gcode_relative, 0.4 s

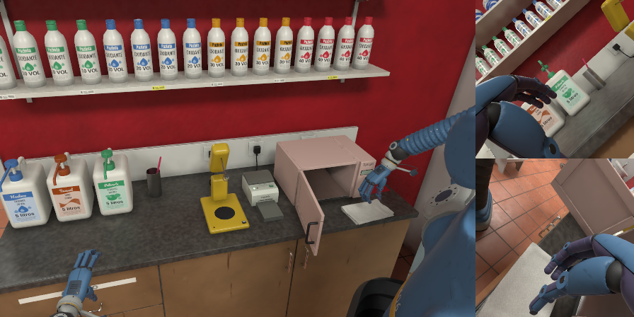R 229 -781 946, -5 -5 -100, 64 76 -7, 41, tips 15 13 145, 22 69 142, 6 69 142, -11 70 138. L 938 119 926, 42 -64 -65, -35 54 -76, 116, tips 15 27 139, 23 -111 142, 6 -111 142, -10 -112 137. Camera 176 569 1821, 42 -76 -50, -87 -49 3

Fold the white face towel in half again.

T1 G91 G1 X36.4 Y37.7 Z-15.8 A-1.8 B1.3 C0.8 S41.2
T2 G91 G1 X0.1 Y-0.5 Z0.0
